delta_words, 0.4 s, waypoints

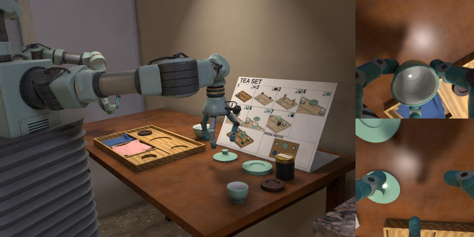R 110 340 1030, 0 100 0, -99 0 -15, 83, tips 0 -49 147, 43 25 146, -43 25 146. L -357 312 1556, 14 99 10, 81 -17 56, 47, tips 0 30 146, 27 -16 146, -29 -16 146. Base. Camera 442, -2 24 97, 100 7 0

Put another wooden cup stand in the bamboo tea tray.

R right 101 down 13 near 131 cw 16 open 1t500500500i500500500m499501500 L right 0 close 15t499493498i493503498m510508496 B500500500
